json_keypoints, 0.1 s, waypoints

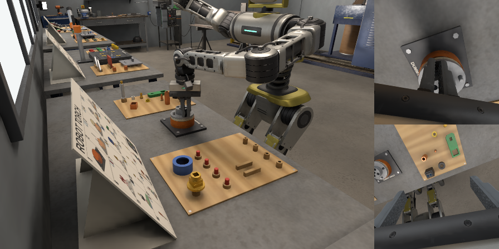R 367 -292 1141, 0 0 -100, -17 -99 0, 110. L 424 40 852, 0 0 -100, 85 -53 0, 8. Base. Camera 814 836 1236, -40 -81 -44, -89 45 -2
{"right": {"points": [367.5, -291.9, 1260.6, 378.5, -228.2, 1140.4, 356.4, -356.3, 1140.9]}, "left": {"points": [424.7, 40.4, 971.8, 436.2, 32.7, 851.8, 412.2, 47.5, 851.8]}, "base": [0.0, 0.0, 0.000]}

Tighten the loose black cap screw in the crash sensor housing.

{"right": {"points": [367.9, -291.6, 1261.1, 378.9, -228.0, 1140.9, 356.8, -356.1, 1141.4]}, "left": {"points": [424.7, 40.5, 971.9, 440.9, 29.2, 852.0, 409.7, 51.2, 851.8]}, "base": [-0.1, 0.1, 0.000]}
